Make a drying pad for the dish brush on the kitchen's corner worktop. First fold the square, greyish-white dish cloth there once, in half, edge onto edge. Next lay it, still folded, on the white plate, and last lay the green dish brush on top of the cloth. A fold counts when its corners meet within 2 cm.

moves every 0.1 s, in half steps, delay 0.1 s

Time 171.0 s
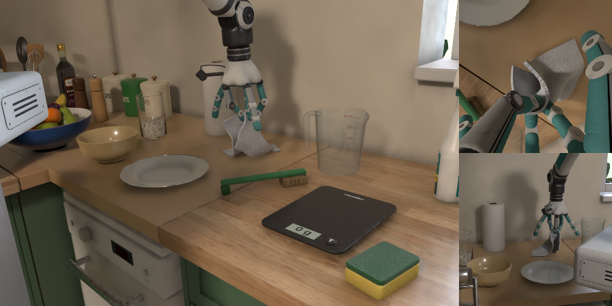C518 R506558522503600503586496552006t500501643i590471645m503513649r485511639l400467640e447442454

R506424530504534499500
R508436529503536500500
R507450527503536500500
R507462527503536500500
R507468527504538499500
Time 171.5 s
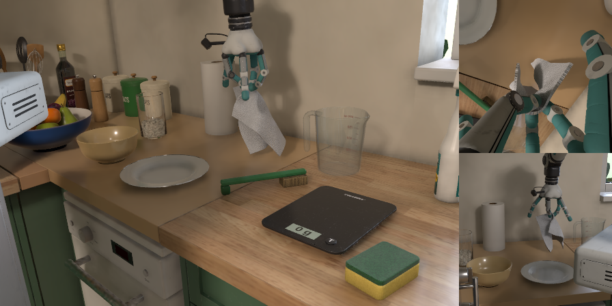C518 R509543530505600505598494521006t500501643i590471645m503513649r485512640l400467640e446441455

R507474524504538499500
R507476524506536501500
R506482525504536502500
R506486525504536502500
R506488525504536499500
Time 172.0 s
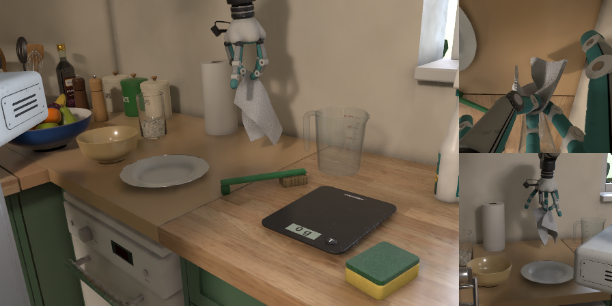C518 R511538538505600507599496486006t500501643i590471645m504513649r486512640l400467640e446445457

R506488523504538499500
R506490523506538501500
R506492523506536501500
R505494524503536500500
R505492524503536500500
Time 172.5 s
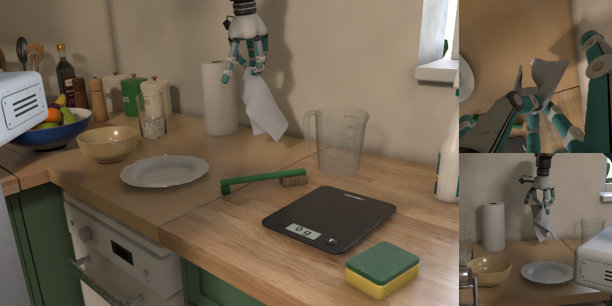C518 R513536545507599508588497453006t500501643i590471645m504513649r486513640l400467640e447452461

R506492525504536502500
R506492523506536501500
R506494518504530499500
R502494513503522500500
R499496506
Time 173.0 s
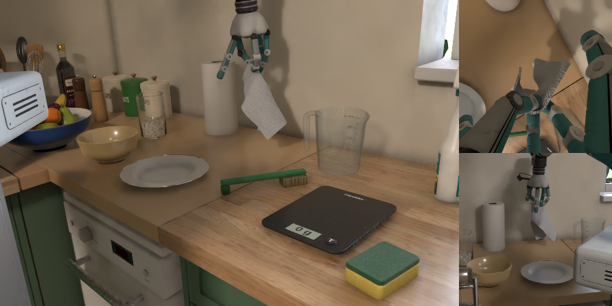C518 R515535551509599509572500431006t500501642i590471645m504513649r486513640l400467640e448459464

R499498498500504500500
R498496497
hold
hold
hold
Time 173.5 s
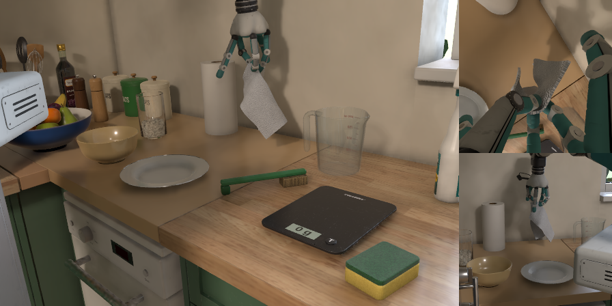C518 R515535551509599508570500428006t500501642i590471645m504513649r486513640l400467640e449462465

hold
hold
hold
hold
hold
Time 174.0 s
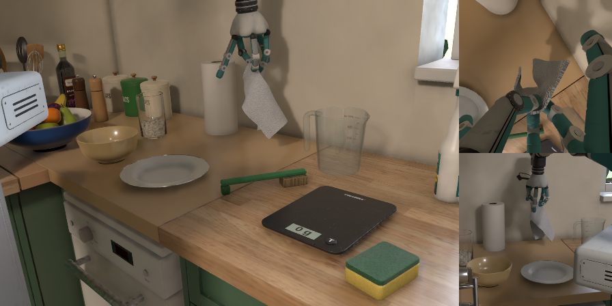C518 R515535551509599508570500428006t500501642i590471645m504513649r486513640l400467640e449462465

hold
hold
hold
hold
hold
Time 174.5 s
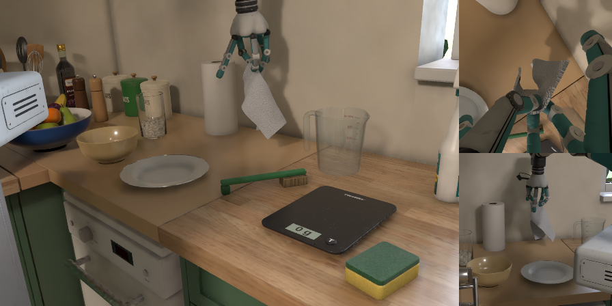C518 R515535551509599508570500428006t500501642i590471645m504513649r486513640l400467640e449462465

hold
hold
hold
hold
hold
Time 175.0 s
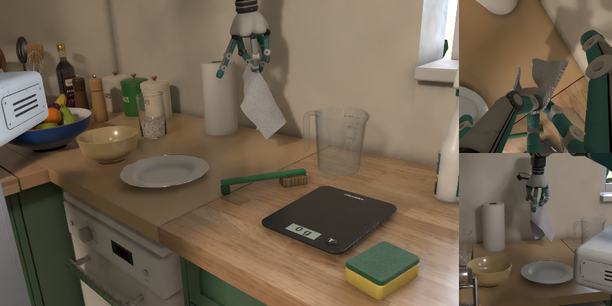C518 R515535551509599508570500428006t500501642i590471645m504513649r486513640l400467640e449462465

hold
hold
hold
hold
hold
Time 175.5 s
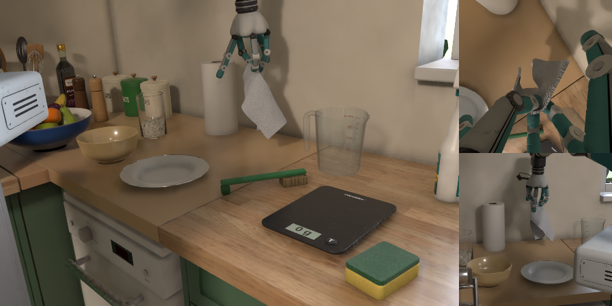C518 R515535551509599508570500428006t500501642i590471645m504513649r486513640l400467640e449462465

hold
hold
hold
hold
hold
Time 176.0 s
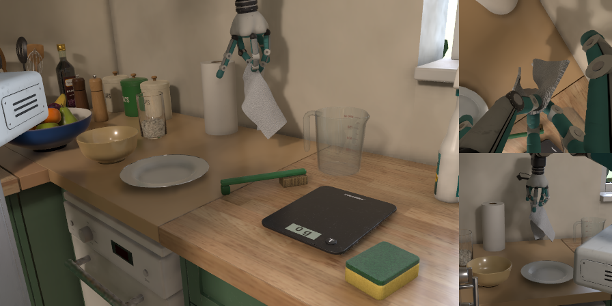C518 R515535551509599508570500428006t500501642i590471645m504513649r486513640l400467640e449462465

R483496493498496501500
R466496487497492502500
R443494482495486503500
R423494479493480505500
R407492480493476505500
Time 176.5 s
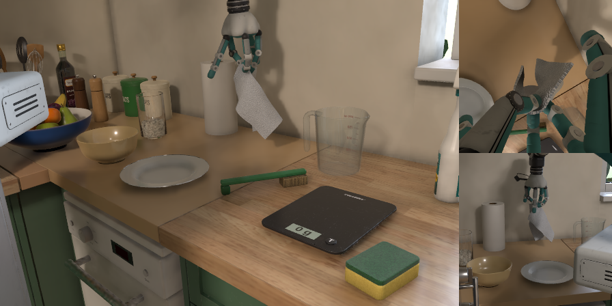C518 R504534548505600506577499436006t500501642i590471645m504513649r486513640l400467640e443450462

R400494483492474506500
R399496496492474506500
R400496512493476505500
R404498531496478505500
R408500543498480504500
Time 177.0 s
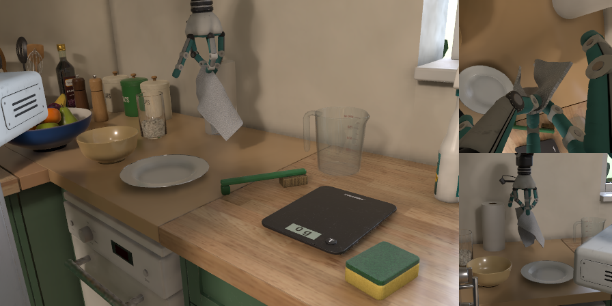C518 R478534549501600501589500455007t500501642i590471645m504513649r486513640l400467640e432440463

R415500553498482501500
R420500557500482500500t500525478
R426500555500484500500
R433500548500486500500
R450498536501490502500r511492493
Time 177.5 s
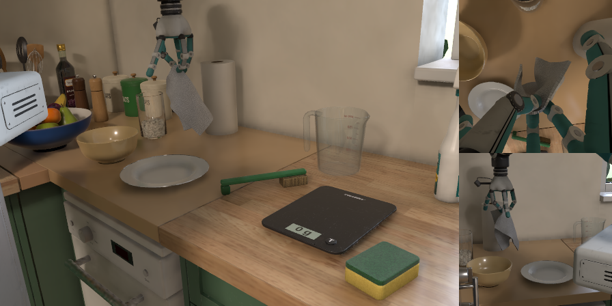C518 R457535564501600500595499469007t500501642i590471645m504513649r486513640l400467640e424446471

R468498520501492502500t500525478
R486498508
hold
hold
R503500498
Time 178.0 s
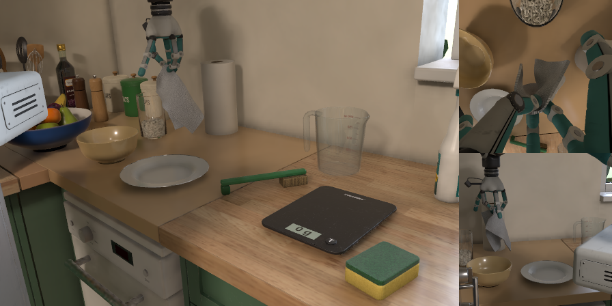C518 R452535567500600500596500473007t500501643i590471645m504513649r486513640l400467640e422448472

R509510491
R518524484
R533540474
R543552464
R554552459
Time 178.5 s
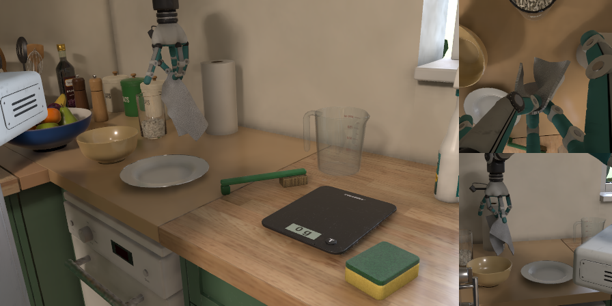C518 R459543563500600500596500473007t500501643i590471645m504513649r486513640l400467640e425449471

R561544454
R564538449
R564534449
R563534450
R561540451
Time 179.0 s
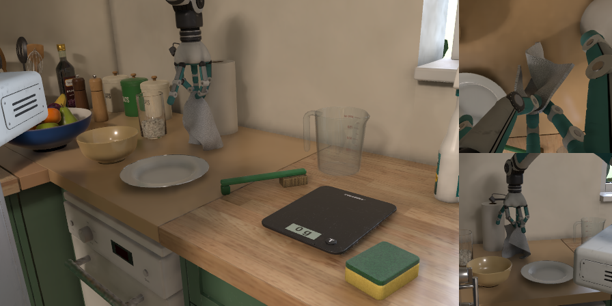C518 R476554550500600500596500473007t500501643i590471645m504513649r486513640l400467640e434449468

R561546454
R556550455
R555554456
R554554459
R553556457
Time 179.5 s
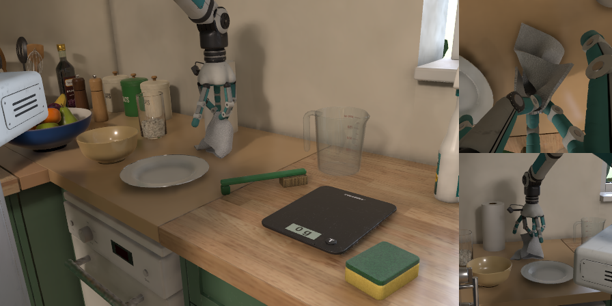C518 R492568539500600500596500473007t500501643i590471645m504513649r486513640l400467640e443455465

R553556457
R550556460
R548552464
R536540472
R522526479
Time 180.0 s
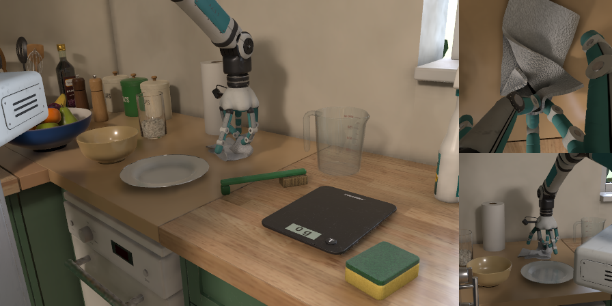C518 R505583530500600500596500473007t500501643i590471645m504513649r486513640l400467640e451464463

R509510489
R501502494
hold
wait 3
R500500497
R502502496t500516486i504499498m487474480r508496497l498500498
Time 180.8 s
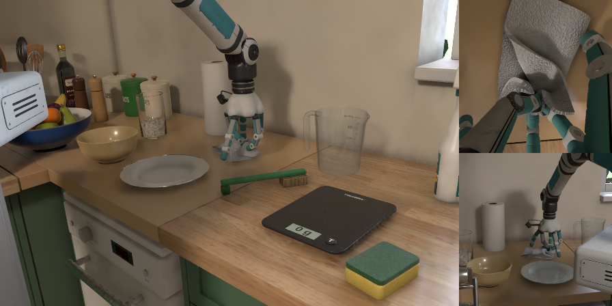C518 R507584529500600500596500473007t500501643i590471645m504513649r486513640l400467640e452465463

R505502497t500491499i513496493m502494493r501505503l496499497
R505500497t500466505i521493486m515512497r495514506l489497491
R507500495t500463504i518494487m517516498r493517506
R508498497t500468503m517519500r492516505l490497492
R508496497t500488500i505498495m508510501r496507502l493498494
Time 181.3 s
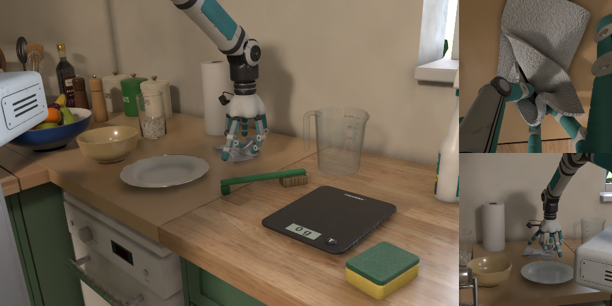C518 R508585528500600500596500473045t500469646i609464632m517523646r481526646l393465635e453467462

R507494495t500498500l496499496
R505482494m499499500r501498499l498499497
R507466495t500510496i497501503m494492497r506491496l501500500
R508448494500494500500t500518493i495502504m489486494r511485494l506502505
R509440491500484500500t500499501i501500499m501502501r499501501l498499499
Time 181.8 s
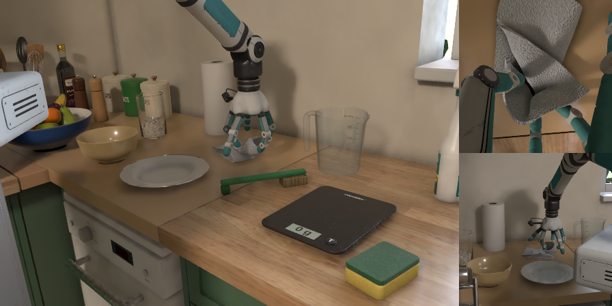C518 R510582528500600500596500473053t500465646i612463630m521528646r480528646l389464630e454465462

R510440490500476500500m504506503l498499498
R509448489500468500500i504499497l496499497
R511460487500464500500r497504501
R508468487500464500500l497499497
R508474487500464500500l498499498
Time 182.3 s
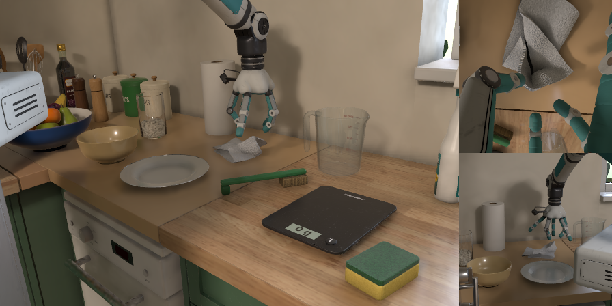C518 R514568525500600500600500500055t500464646i613463629m521528647r479528647l389464631e453456458

R509474489500464500500
R508478487500466500500
R506478488500466500500
R506478488499464498500
R506478488499466498500
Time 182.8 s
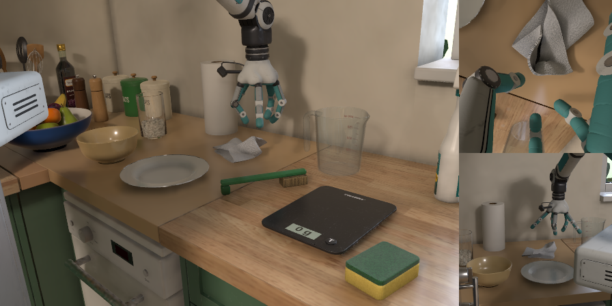C518 R516562522500600500595500532055t500464647i613463629m521529647r479529646l387463629e454452456

R505482489500472500500
R504486492500480500500
R501492494500488500500
hold
hold
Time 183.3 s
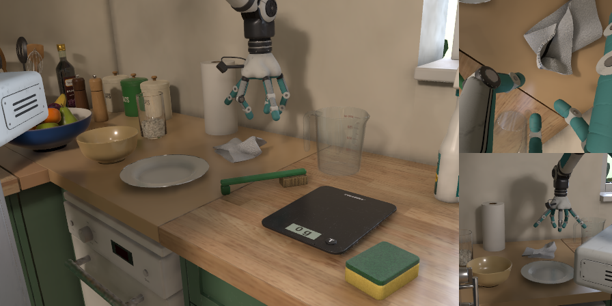C518 R518559521500600500586500551055t500464647i613463629m521529647r479529646l387463629e454451455

hold
R498502504500510503500
R499508508502518506500
R499516513503526510500
R502518516504532512500
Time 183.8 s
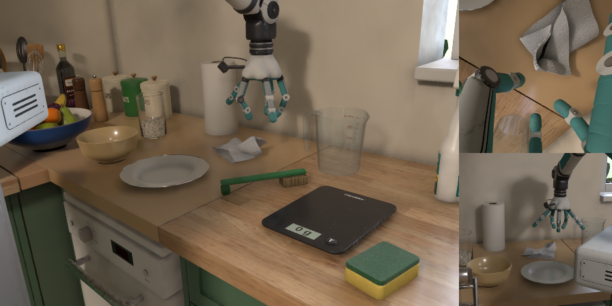C518 R518561523496600501592503540055t500464647i613463629m521529647r479529646l387463629e456456456

R500520517504534512500
R500520517504534512500
R500520517504534512500
R500518517503534510500
R500518517503534510500
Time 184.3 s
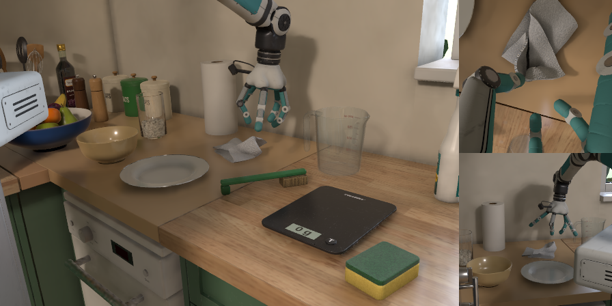C518 R518567528486599506599514509055t500464647i613463629m521529647r479529646l387463629e459468457

R500520517504534512500
R500526517504534512500
R497530517505532511500
R494538519504530509500
R491542519503526508500
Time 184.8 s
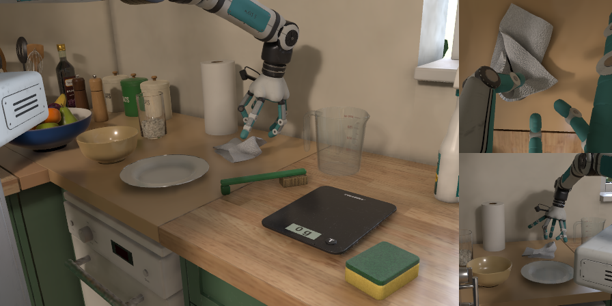C518 R518575534479597515595524480055t500464647i613463629m521529647r479529646l387463629e462481458

R489544513502516506500
R490538507
R491532504
R491524504
R493514500
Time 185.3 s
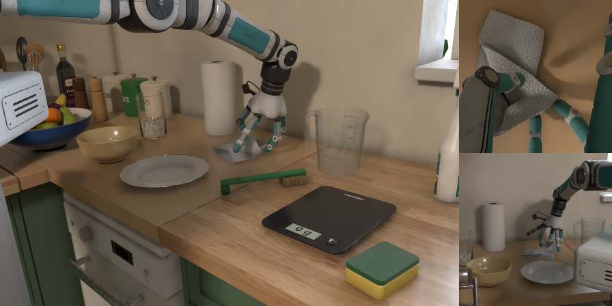C518 R516585537477596517593527473055t500464647i613463629m521529647r479529646l387463629e461492458

hold
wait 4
Rt500503500m498497500r502497500
Rt500505500m497496500r503496500
Rt500505500m497496500
Rt500505500m497495500r503496500
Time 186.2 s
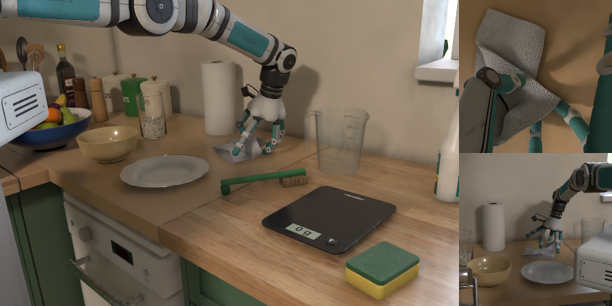C518 R516586537477596517593527474049t500468647i613463629m519526647r481526647l387463629e461492459

Rt500505500m497496500r503496500
Rt500505500m496495500r503496500
Rt500505500m496495500r503496500
Rt500505500m496495500r503496500
Rt500505500m496495500r503496500
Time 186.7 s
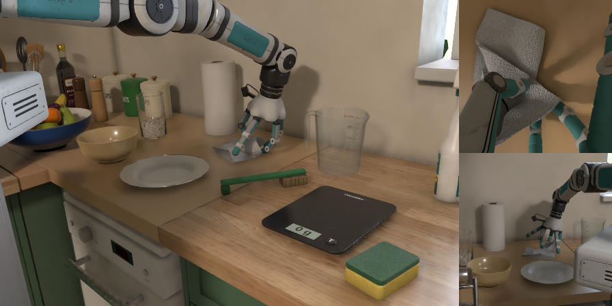C518 R516586537477596517593527474036t500474647i613463629m515520647r485521647l387463629e461492459

Rt500505500m496495500r503496500
Rt500505500m496495499r503496500
Rt500505500m496495499r503496500
Rt500505500m496495500r503496500
Rt500505500m497496500r503495500
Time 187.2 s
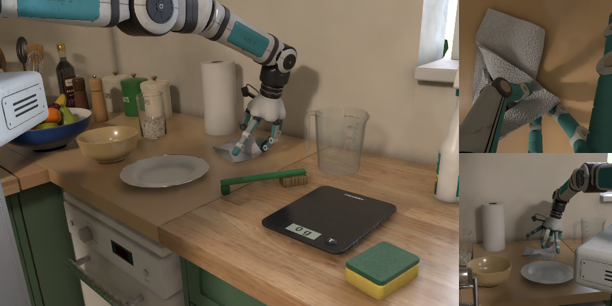C518 R516586537477596517593527474018t500483647i613463629m509513647r489515647l387463629e461492459

Rt500505500m497496500r503495500
Rt500505500m497495500r503495500
Rt500505500m497495500r504495500
Rt500506499m495494501r504495499
Rt500507499m495493500r506493500
